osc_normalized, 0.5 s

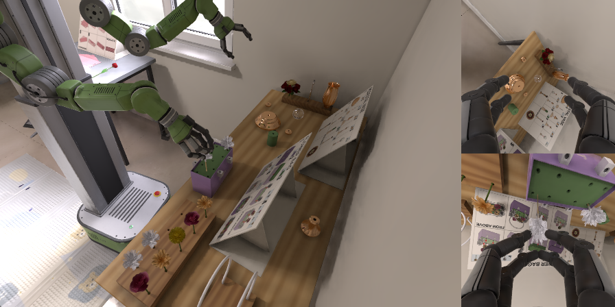R 623 -40 971, 68 15 -72, -20 98 1, 19, tips 18 -17 146, 18 19 145, -18 6 142, -18 -6 142. L 511 538 1095, 53 41 -74, 58 46 67, 95, tips 18 56 147, 18 -55 147, -18 -55 147, -18 55 147. Base. Camera 909 -557 1535, -26 66 -70, 92 38 2

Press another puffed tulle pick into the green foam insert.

[0.067, -0.051, -0.078, -0.026, -0.007, 0.009, 0.92, 0.000, 0.000, 0.000, 0.000, 0.000, 0.000, 0.000, 0.000, 0.000, 0.000, 0.000, 0.000, 0.000, 0.000, 0.000, 0.000, 0.000, 0.000, -0.51, 0.000, 0.000, 0.000, 0.000, 0.000, 0.000, 0.000, 0.000, 0.000, 0.000, 0.000, 0.000, 0.000, 0.000, 0.000]
